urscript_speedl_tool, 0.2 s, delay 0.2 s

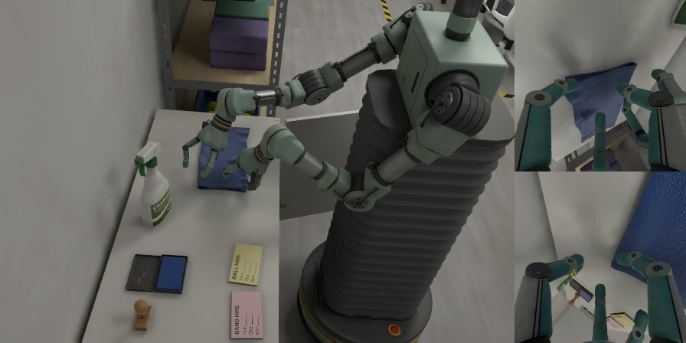R -123 1007 1051, -43 81 -39, 90 34 -27, 57, tips 0 -36 146, 33 16 146, -32 18 146. L -4 1011 1038, -49 83 27, -80 -30 -52, 62, tips 0 36 146, 39 -22 148, -31 -18 146. Camera 1929, 4 69 72, 100 -6 0

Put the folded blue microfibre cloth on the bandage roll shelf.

speedl(in_tool([0.198, -0.052, -0.073, 0.15, 0.31, -0.27]), a=5) # right
rq_move(153) # right
set_thumb([0.000, 0.000, 0.000]) # right
set_index([0.000, 0.000, 0.000]) # right
set_middle([0.000, 0.000, 0.000]) # right
speedl(in_tool([-0.038, 0.045, 0.023, -0.10, 0.10, 0.34]), a=5) # left
rq_move(153) # left
set_thumb([0.000, 0.000, 0.000]) # left
set_index([0.000, 0.000, 0.000]) # left
set_middle([0.000, 0.000, 0.000]) # left
